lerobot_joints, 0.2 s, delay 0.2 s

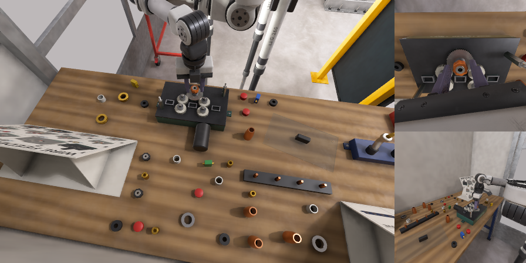R joints 99 91 -73 144 -76 98 -147, 489 -128 90, 1 0 -100, -22 98 0, 38. Torso joints 592. Base. Camera 911 -53 609, -44 -7 -90, -16 99 0
{"j1.pos": 99.2, "j2.pos": 91.4, "j3.pos": -73.3, "j4.pos": 143.8, "j5.pos": -75.6, "j6.pos": 98.2, "j7.pos": -146.7, "grip.pos": 35, "t1.pos": 591.7, "forward.pos": 0.0, "left.pos": 0.0, "turn_left.pos": 0.0}

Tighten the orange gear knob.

{"j1.pos": 99.1, "j2.pos": 91.4, "j3.pos": -73.3, "j4.pos": 143.7, "j5.pos": -75.7, "j6.pos": 98.2, "j7.pos": -146.8, "grip.pos": 16, "t1.pos": 591.7, "forward.pos": 0.1, "left.pos": 0.1, "turn_left.pos": 0.0}
